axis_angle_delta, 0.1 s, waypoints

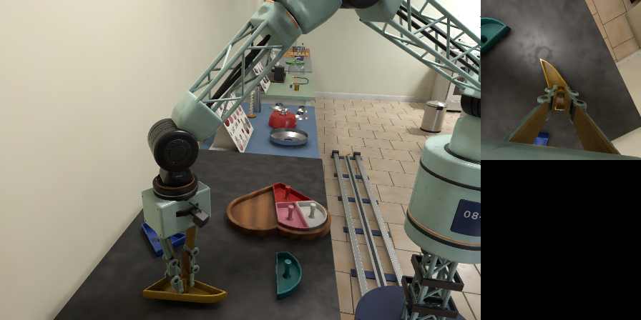R 558 -787 64, 0 0 -100, 80 -61 0, 16. Base. Camera 1123 -543 646, -89 -18 -42, -20 98 1

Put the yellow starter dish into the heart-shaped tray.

position: 0.0 0.0 0.7; rotation: 0.03 -0.11 -0.99 0.3; gripper: 0.0
base: 0.0 0.0 0.0
